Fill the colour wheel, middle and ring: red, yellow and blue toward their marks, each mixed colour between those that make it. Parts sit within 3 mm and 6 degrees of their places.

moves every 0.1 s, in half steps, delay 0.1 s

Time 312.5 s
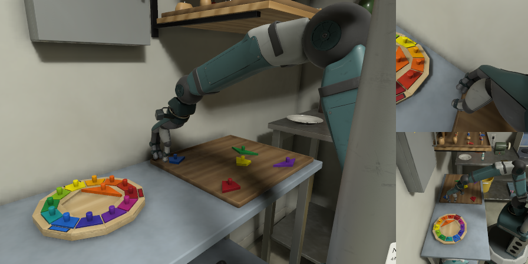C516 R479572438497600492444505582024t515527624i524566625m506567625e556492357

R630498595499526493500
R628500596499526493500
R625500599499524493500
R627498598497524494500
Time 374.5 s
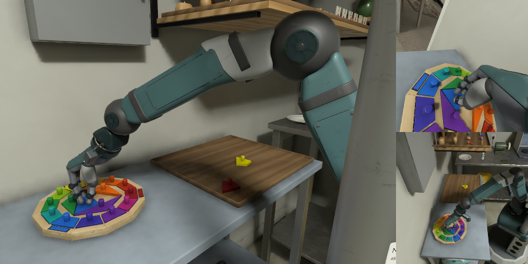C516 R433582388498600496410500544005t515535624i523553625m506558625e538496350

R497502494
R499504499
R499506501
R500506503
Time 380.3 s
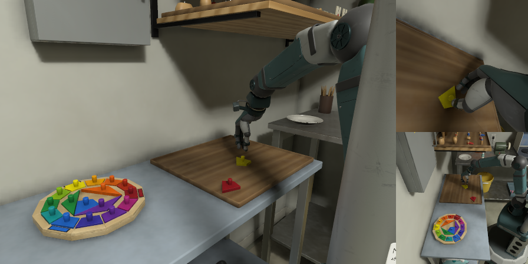C516 R541577463503599486479514597024t515528625i523566626m506567625e567492362

R501534501
R503526500
R501514499
R501504499
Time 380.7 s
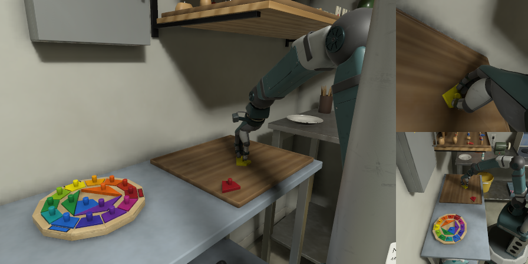C516 R542583463503599486479514597024t515528625i523566626m506567625e567493364

hold
R500502500500500500500t500506500i501494500m500495500
hold
Rt500506500i500493500m500495500
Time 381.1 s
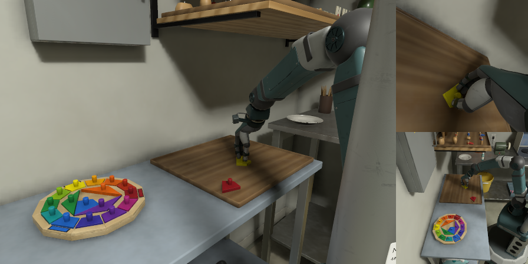C516 R542584463503599487479514597022t515529625i524565626m506566626e567492364

Rt500501500i500493500m500495500
Ri500493500m500495500
R501500501t500499500i500493500m500494500
Ri500494499m500494499
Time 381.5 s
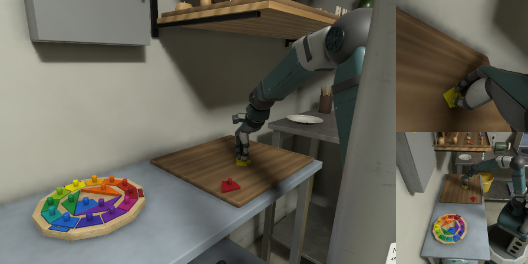C516 R542584463503599486479514597010t515532625i524555626m506558626e567493364

R503500500i499498499m500494500
R501498501t500505499i499496499m500499500
R501492501t501508498i499497499m500500499
R501484501
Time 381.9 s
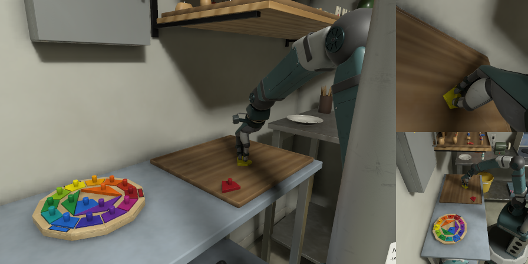C516 R542584463503599486479514597007t515531625i524552626m506553626e567492364

R500470500i499496499m500498499
R499458501
R499458501m500497499
R500464500
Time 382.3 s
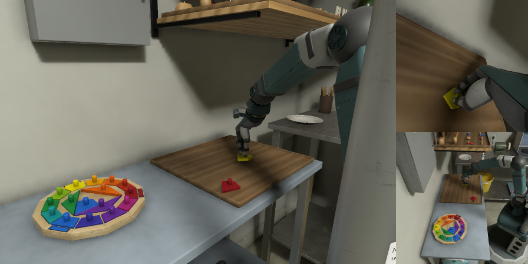C516 R542577463503599486479514597005t515533624i524552626m506554625e567492362

R500478500
hold
hold
hold
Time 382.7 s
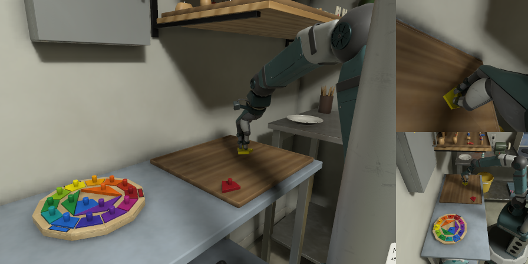C516 R542574464503599486479514597005t515533624i524552626m506554625e568491361

hold
hold
R501500499
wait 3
R496492496
R488486487500504503500
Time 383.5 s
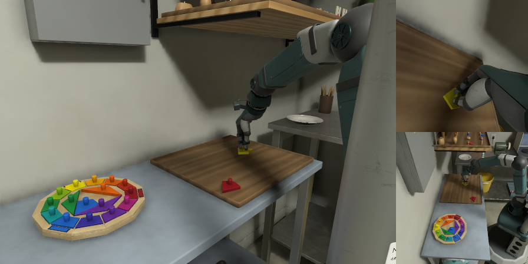C516 R542573463503599486479514597005t515533624i524552626m506554625e568491360

R468488472500508508500
R445494456498510513500
R420500438495512518500
R402502424494514520500
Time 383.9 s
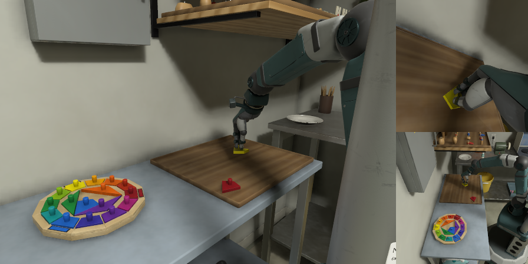C516 R536572458497599486483513598005t515533624i524552626m506554625e567490356

R398510423492512521500
R406518432494512520500
R431528449494508514500
R457534466495504510500
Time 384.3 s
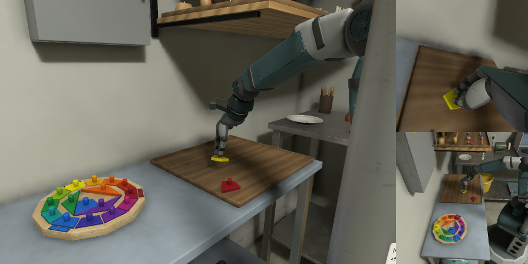C516 R517573444482597483489516598005t515533624i524551626m506554625e567489349

R478532482
R488526492
R494522497
R497520500
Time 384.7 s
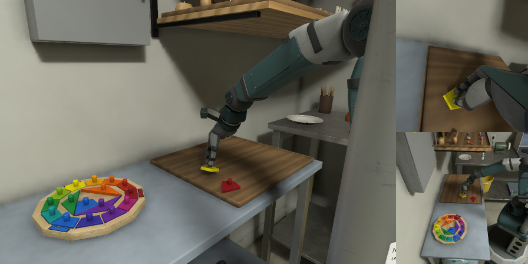C516 R511580439478596481491517598005t515533624i524551626m506554625e565489350

R496516498
R494512497
R493512496500498500500
R493512496
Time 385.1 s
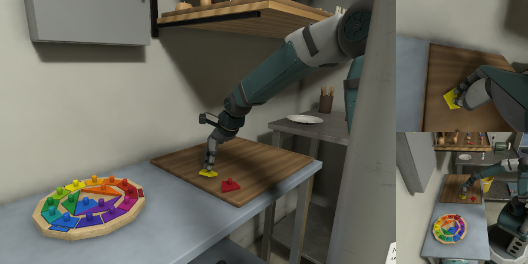C516 R510583439478596481490517598005t515533625i524551626m506553625e565489351

hold
R499504499
R499504499
hold
Rt499505499i500499500
R499500499t500502500m500499500
R500496497t500499500i500501500m500501500
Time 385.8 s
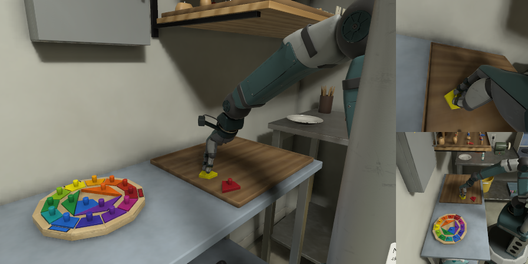C516 R509584439478596481490517598006t516531625i524550626m506553625e564489351

R499494499t500497500i500504501m500504500
R500490500t500495499i500506500m500506500
R500482500t500491499i500519500m500513500
R499474499501498499500t500495499i500515500m500510500
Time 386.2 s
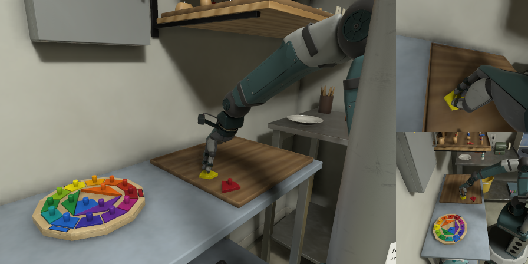C516 R509582438478596481490517598018t515526624i524556626m506560625e565489350

R497470497506490497500t500501500i500510500m500506501
R496474498510480493500
R496484498516468488500
R496494498520460484500t500502500
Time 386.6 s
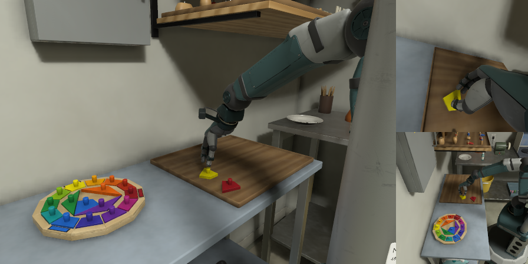C516 R509577438485598485477511597025t515526624i524566626m506566625e566488348

R496500496522458482500
R496500496520460484500
R496500496515470486500
R497500497509482492500
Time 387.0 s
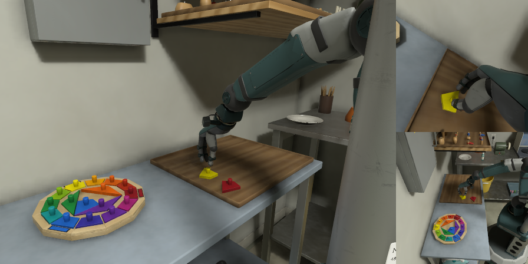C516 R509577438499600497453503588024t515527624i524566626m506566626e567488346

R499500499504492496500
hold
hold
R503516500
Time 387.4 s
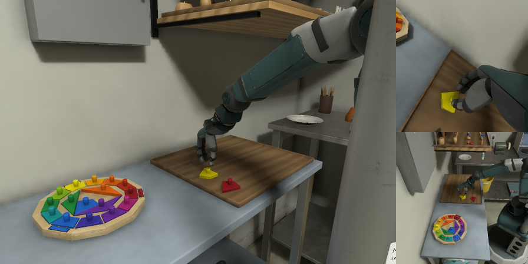C516 R509577438501600498450502586024t515527624i524566626m506566626e567488346

R504532499
R503536500
R500526500
hold
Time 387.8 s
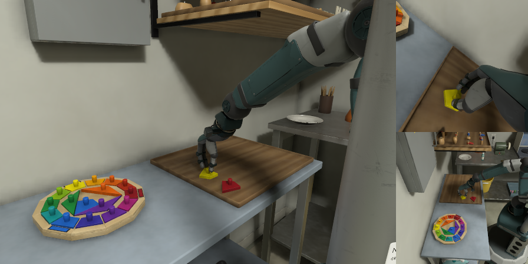C516 R509583438501600498450502587024t515527624i524566626m506566626e566489348

R500504500
hold
Rt500505500i500493500m500495500
R501500499
Ri500493499m500494500
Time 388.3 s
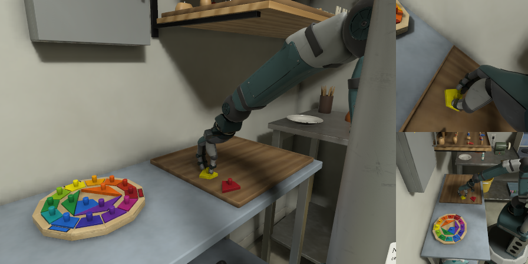C516 R509584438501600498450502587019t515530624i524563626m506564626e565489348

Rt500504500i500493499m500494500
Rt500504500i500494500m500494500
Rt500504500i500495500m500494500
Rt500499500i500499500m500494500
